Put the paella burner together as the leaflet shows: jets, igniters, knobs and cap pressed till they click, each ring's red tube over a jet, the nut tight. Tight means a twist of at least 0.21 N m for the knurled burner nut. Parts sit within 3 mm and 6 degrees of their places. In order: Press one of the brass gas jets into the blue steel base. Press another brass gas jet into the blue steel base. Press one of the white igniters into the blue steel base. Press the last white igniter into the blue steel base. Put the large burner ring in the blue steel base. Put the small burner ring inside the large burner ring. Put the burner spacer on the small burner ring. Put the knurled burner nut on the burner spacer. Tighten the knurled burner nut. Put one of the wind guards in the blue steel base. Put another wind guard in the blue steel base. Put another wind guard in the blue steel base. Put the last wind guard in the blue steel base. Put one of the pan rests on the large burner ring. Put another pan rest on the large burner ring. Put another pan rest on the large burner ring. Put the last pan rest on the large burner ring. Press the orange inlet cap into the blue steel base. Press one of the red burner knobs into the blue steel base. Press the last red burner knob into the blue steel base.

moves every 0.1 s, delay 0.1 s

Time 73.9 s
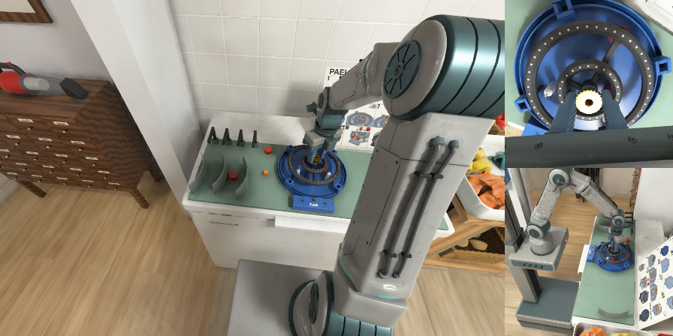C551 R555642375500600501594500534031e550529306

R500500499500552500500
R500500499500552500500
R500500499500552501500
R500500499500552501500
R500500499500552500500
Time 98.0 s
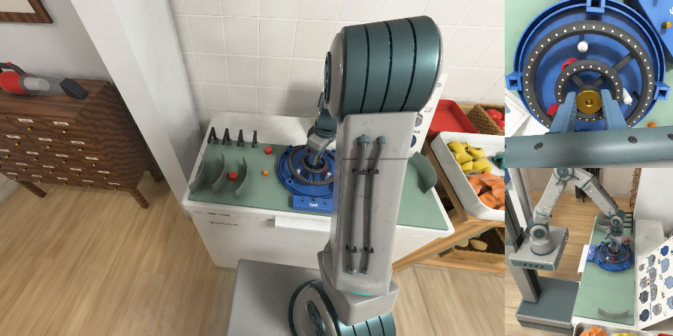C551 R555644375500600500431500428034e534530308

hold
R500497500500499500500
R498483500500493500500
R493470499500484500474
R478474496500474500500
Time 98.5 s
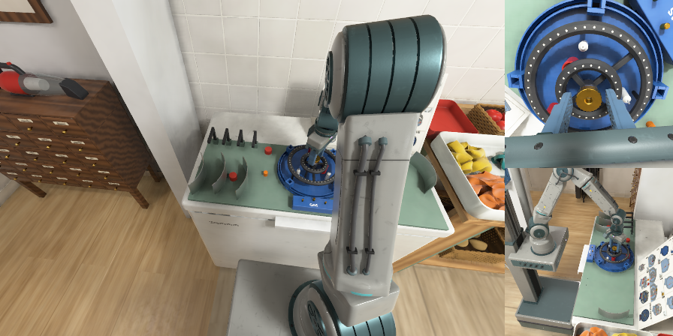C551 R555639375500600500436500423029e534528304

R463486493500467500500
R454496492499464500500
R453500491499464500500
R453502492500464500500
R452502492500464501500
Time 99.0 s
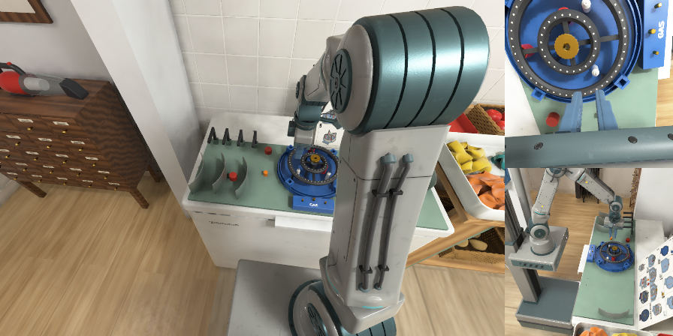C551 R536633372501600500487500401016e532526298

R452503491500464500500
R452503492500464500500
R452502492500464500500
R452502492499464500500
R453503491499463500500
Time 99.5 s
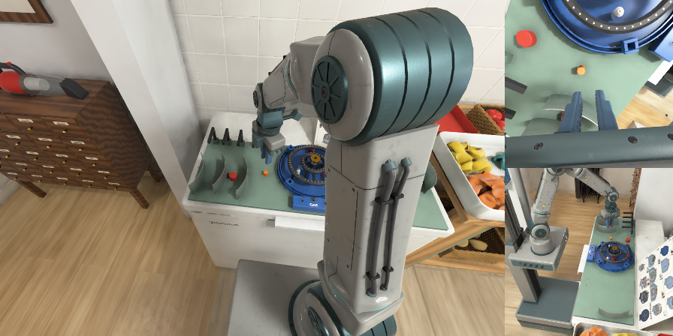C551 R510635367500600501553500415016e528526297

R452503492500463501500
R453502492500464501500
R454502492500466500500
R460502493500470500500
R469502495500477500500
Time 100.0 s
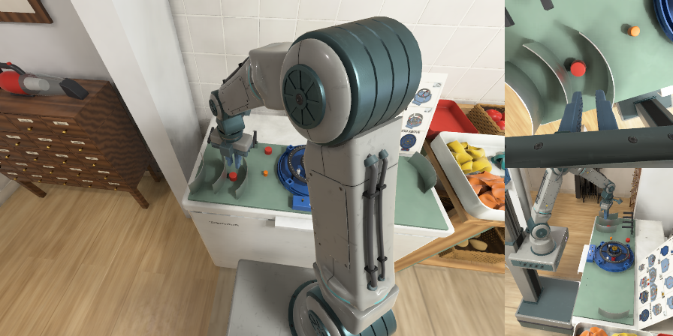C551 R482636363501600500596499473016e520529301

R484501497500487500500
R495500499
hold
hold
R502505507
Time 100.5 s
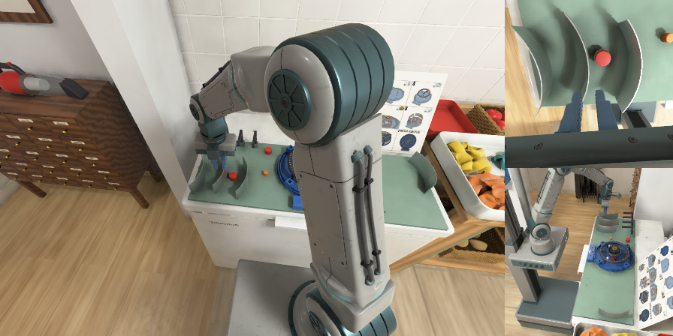C551 R475636362501600500599499490016e518530301

R503510515
R504512519500501501500
R503512517
R502515509
R501520503
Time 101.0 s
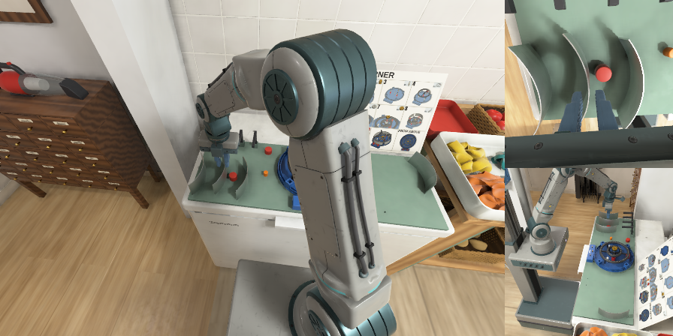C551 R477641368500600500599500489016e517533307

R500522500
R500521500
R500516500
R500509500
hold
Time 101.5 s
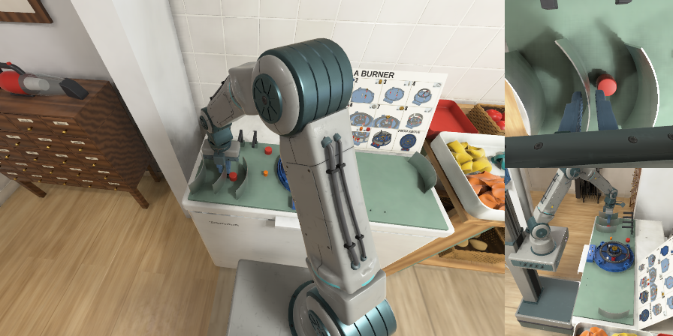C551 R477652369500600500599500489016e514537312

R501501500
R501500500500500500484
hold
hold
hold
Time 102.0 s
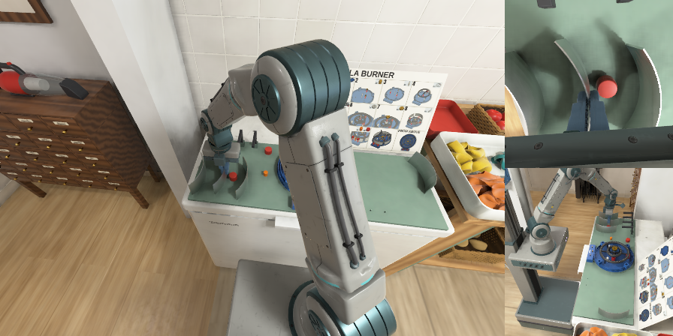C551 R477653369500600500599500489003e514537313

hold
hold
R500482500
R501462500
R508449500
R518448500
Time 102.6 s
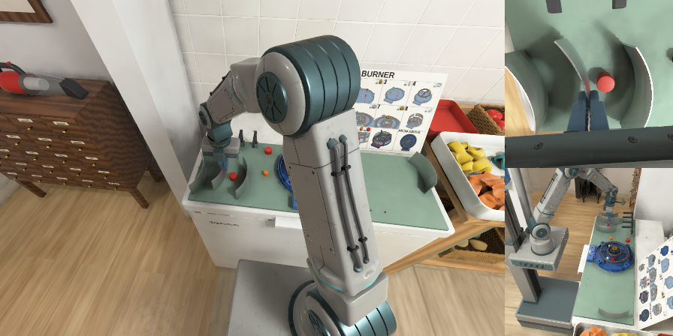C551 R477645369500600501599500489003e517534309

R535459501
R551474501
R560487501
R562492501500501500500
R562496501
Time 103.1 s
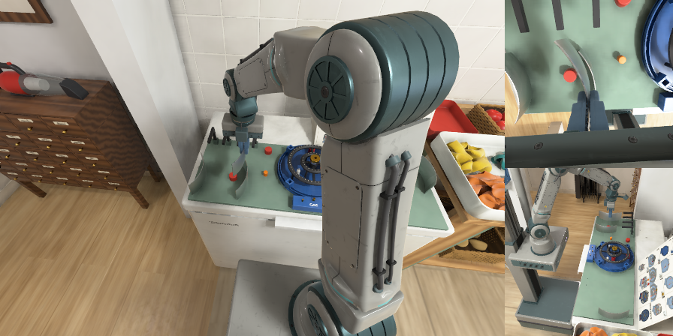C551 R501626369499600501599501488003e531525296

R563498501
R563499501
R562499501
R562499501
R563499501
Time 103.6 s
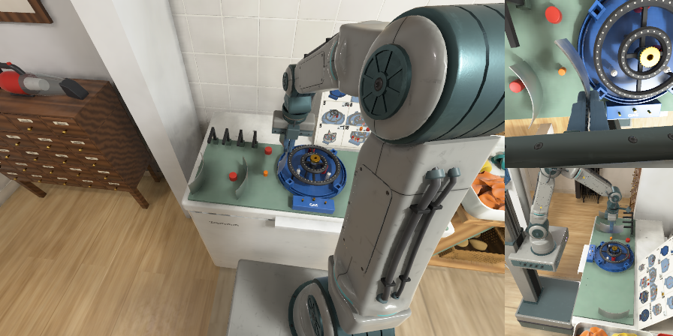C551 R535625370499600501599501488003e541523293

R563499502500501500500
R563500502
R562501501
R560503501
R553515501
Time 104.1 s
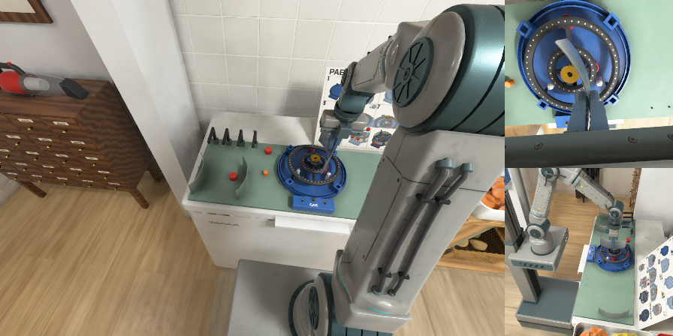C551 R566625370499600501599501487003e547524295

R542529501500501499500
R524535501
R509530500
R501517499
R500505500
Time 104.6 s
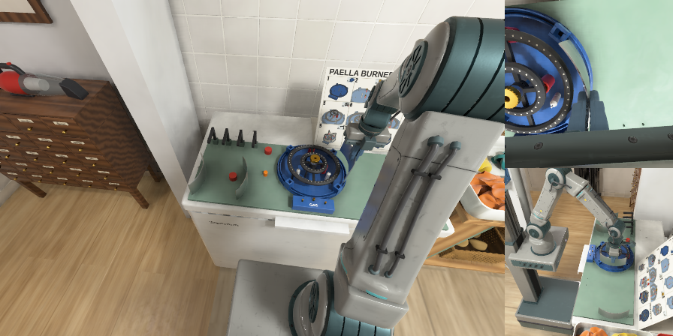C551 R585638370499600500599501486003e555529305

R500500500
hold
hold
R500502501
R501504501
R501505501
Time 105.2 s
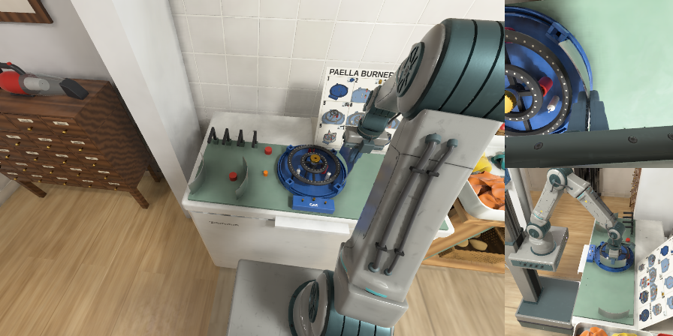C551 R585641371500600501599500486003e555530306

R501505500
R500505500
R499506500
R499506500
R499505500
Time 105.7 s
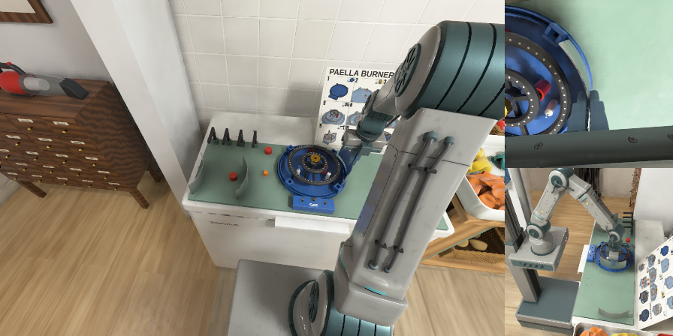C551 R585644371500600501599500486003e556531308

R498505500
R498505500
R498505500
R499505499
R499506499
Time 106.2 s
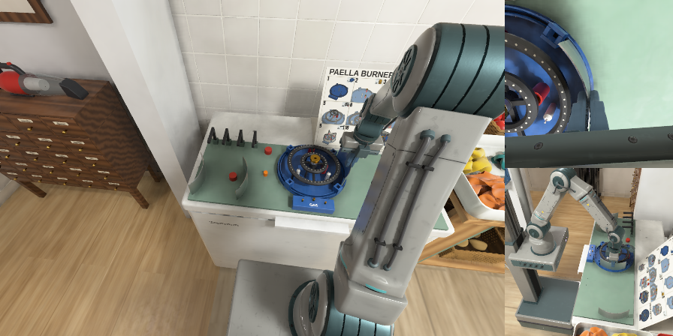C551 R585646371500600501599500487003e556532309

R499508499
R500500501500500500500
R500495500500501500500
hold
R500500500
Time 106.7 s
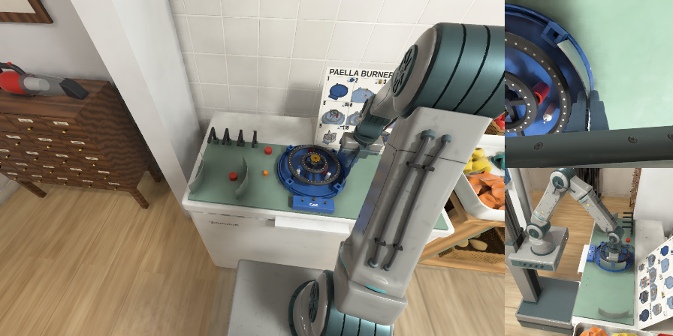C551 R585646371500600501599500487003e556532309

hold
hold
R499480500
R497460500
R487449499
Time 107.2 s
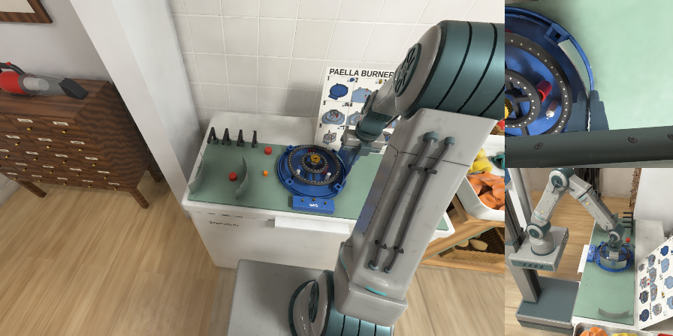C551 R584641371500600501599500486003e555530307

R474453499499500501500
R456469499
R441487499
R434497499500499500500
R434499498
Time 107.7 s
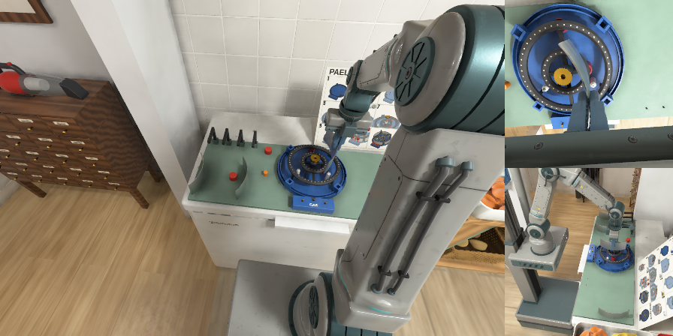C551 R563624371499600501599501486003e547524295

R434500498
R434500499
R433500499
R434500498
R434501498
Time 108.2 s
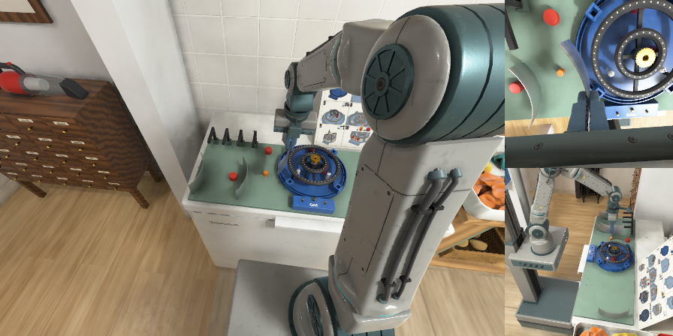C551 R526624370500600501599501487003e539523293

R434501499500499500500
R434501499
R434501498
R435503498
R440510499
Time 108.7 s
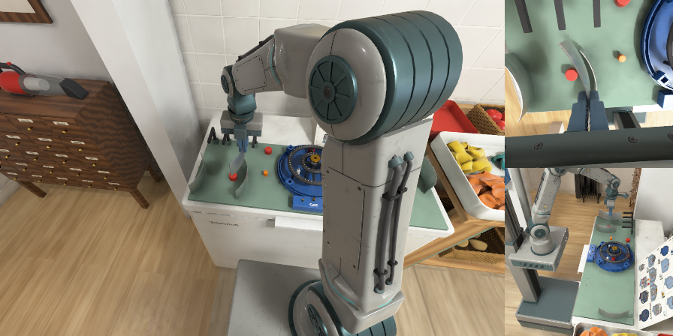C551 R487625369500600501599500488003e525527300

R461531499
R485549499
R498549500500500501500
R501537500
R501520500
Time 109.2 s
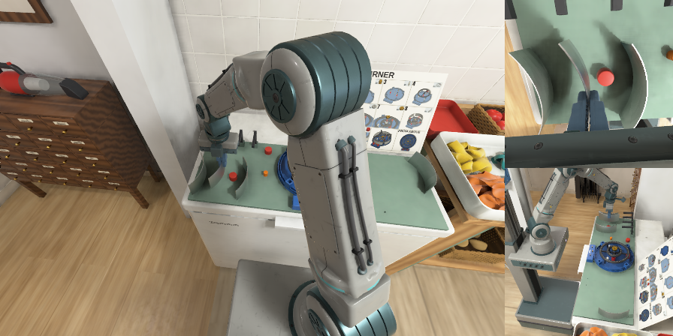C551 R476644369499600500599501488003e517534308

hold
hold
hold
R501500500500500500507
R501502500
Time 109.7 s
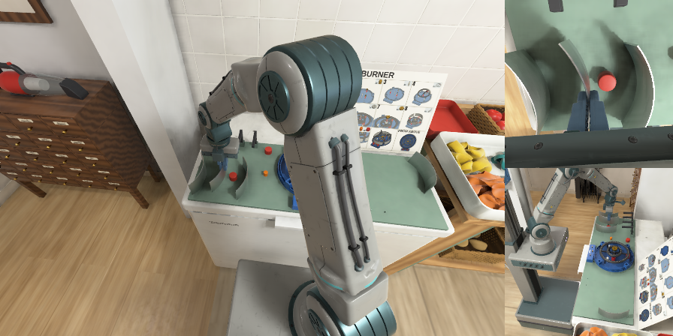C551 R476647369499600501599501488003e516535311

R501504500
R500505500500499500500
R500505500
R501506500
R501506500
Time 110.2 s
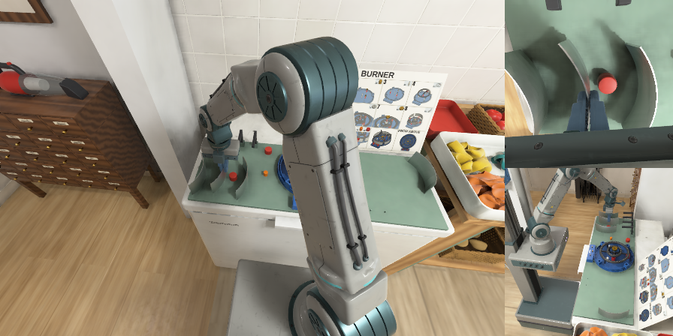C551 R476650369499600501599501489003e516536312

R501505500
R500505500
R500505500
R500505499
hold
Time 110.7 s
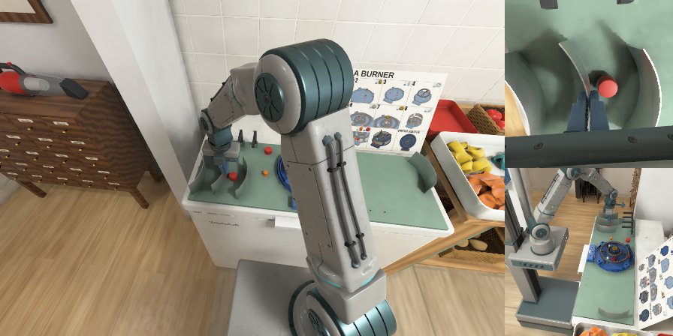C551 R477652369499600501599501489003e515537313

hold
hold
R500500500500500500500
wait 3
R500500500500500500514
R500500500500500500513
hold
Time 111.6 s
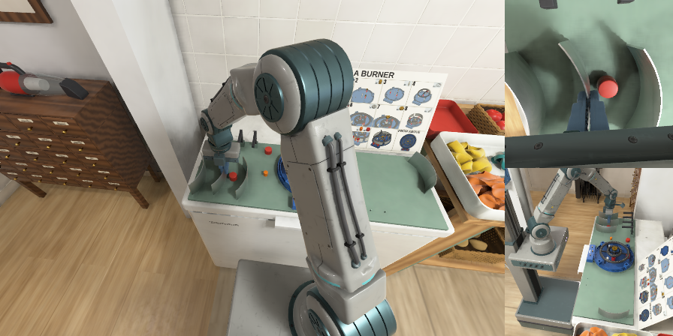C551 R477652369499600501599501489014e515537313

hold
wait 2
R501488500
R501476498
R499468493
R498468487499500499500
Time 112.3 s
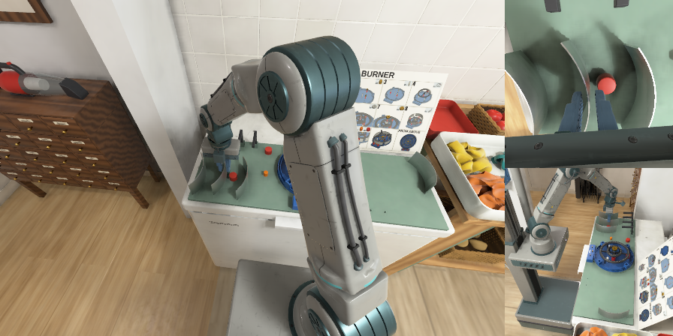C551 R477646369499600501599501489016e517534308

R498475483
R498485483
R499494489
hold
hold
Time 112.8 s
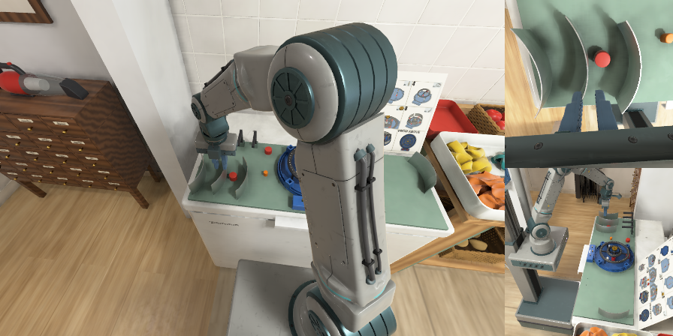C551 R476636362500600500599500489016e519530302

R500500500
R500500501
R501505506500501500500
R502509513500502500500
R502511516500503500500
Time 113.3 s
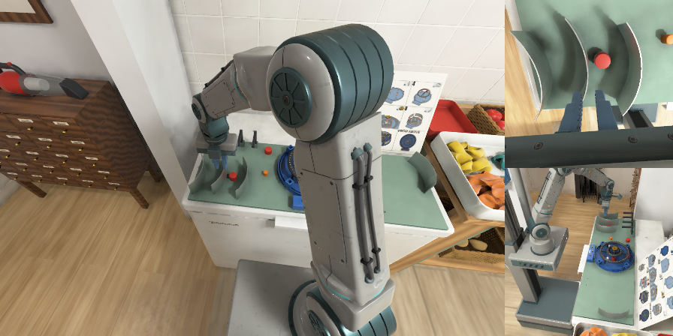C551 R476638363500600500599500488016e519530303

R502512515500503500500
R502516509
R501520503
R500522500
R499521500
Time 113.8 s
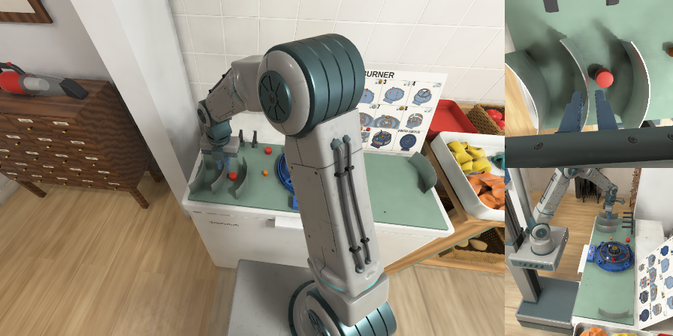C551 R477647368500600500599500485016e516535310

R500516500
R500509500
R501504499
hold
hold
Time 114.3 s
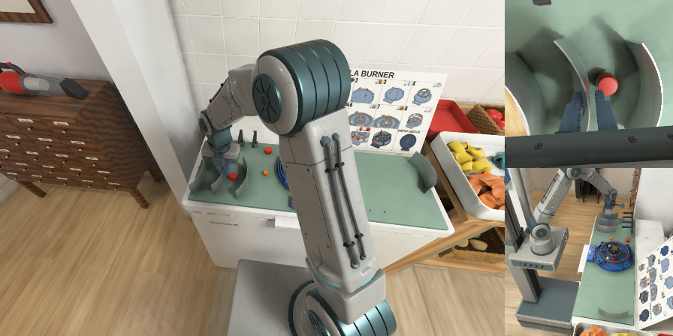C551 R477653368500600500599500485016e515537313

R500499500500500500484
hold
hold
hold
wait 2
R500481500
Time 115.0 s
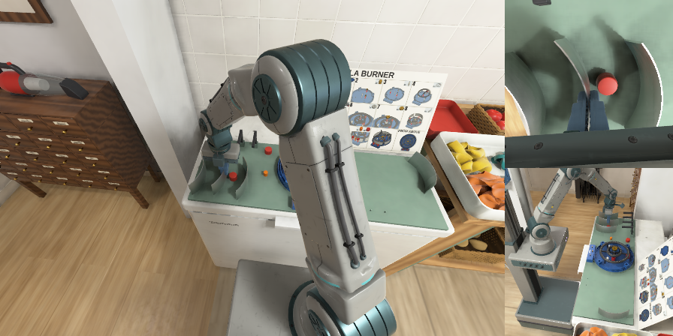C551 R477653368500600500599500485003e515537313

R501462500
R509450500
R519450501
R537461501
R552475501
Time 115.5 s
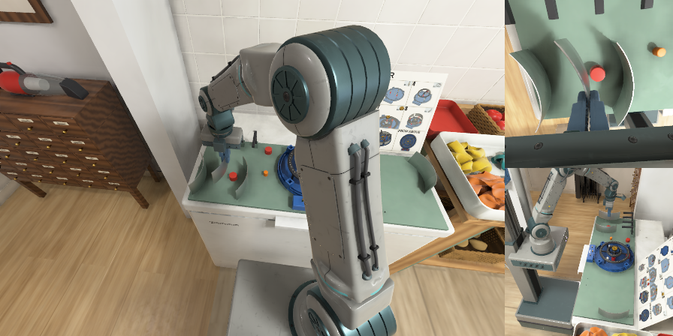C551 R481634369500600500599500485003e521530304

R560486502
R562491502
R562495501
R563497501
R563498502
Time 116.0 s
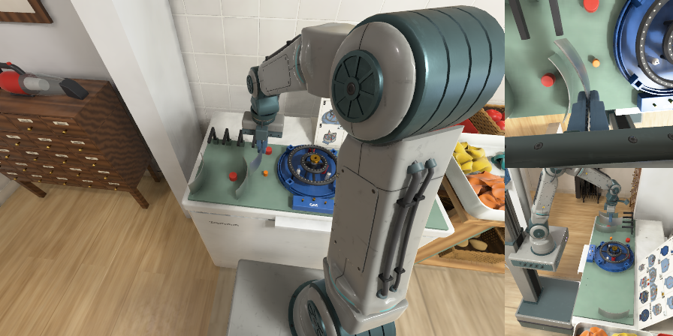C551 R515625369500600500599500485003e536524294

R562499502500499500500
R562499502
R562500502
R563500502
R562500501
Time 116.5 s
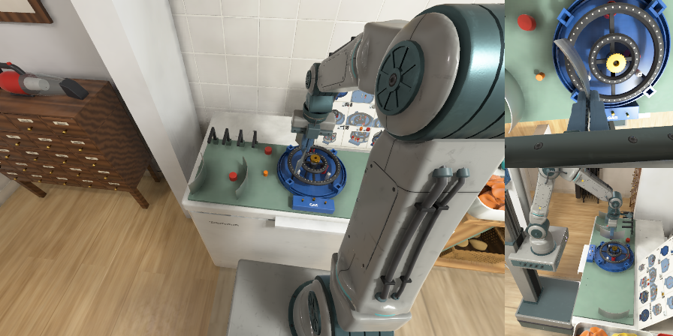C551 R549625370499600500599501486003e544523294

R562500501
R561502502
R553516502
R541529501
R524534501
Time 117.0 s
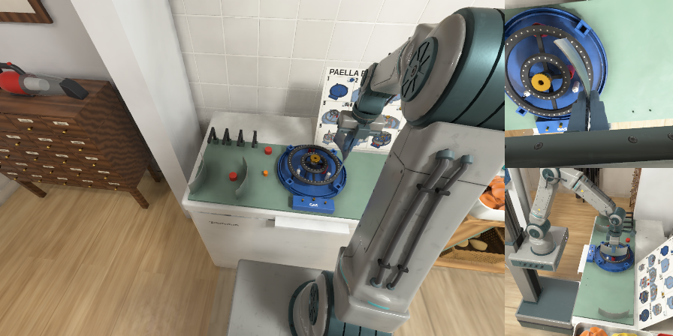C551 R578628371499600500599501486003e552526299

R509530500
R501518500
hold
hold
hold
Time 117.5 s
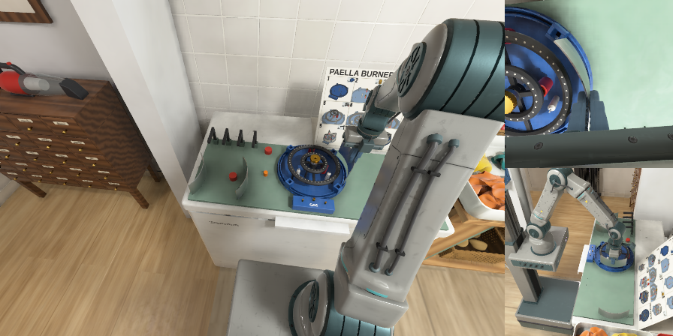C551 R585640371500600500599500486003e556530305

R500500500
R501502500
R501504499500499499500
R501505500
R500505500
R500505500
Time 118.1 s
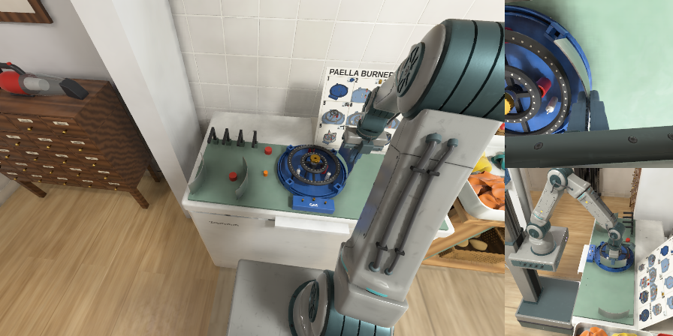C551 R585642371501600500599499487003e556530306

R499506500
R499506500
R498505500
R498505500
R498505500
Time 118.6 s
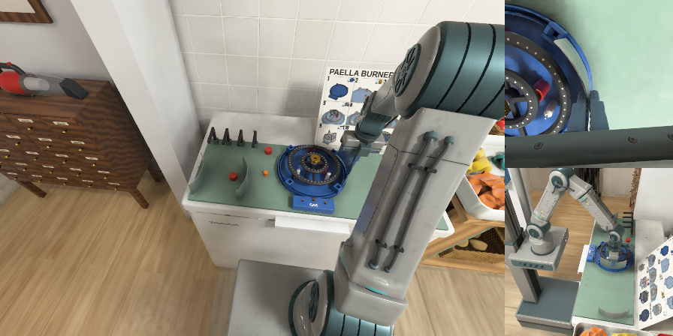C551 R585645371501600500599499487003e556531308

R499505500
R500505500
R501505500
R500506500
R500506500
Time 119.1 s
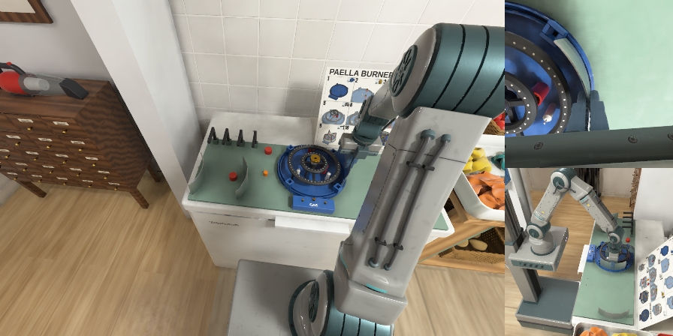C551 R584647371501600500599499487003e556532309

R500504500
R500502500
hold
hold
R500500500
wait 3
R500500500500500500515
R500500500500500500510
hold
hold
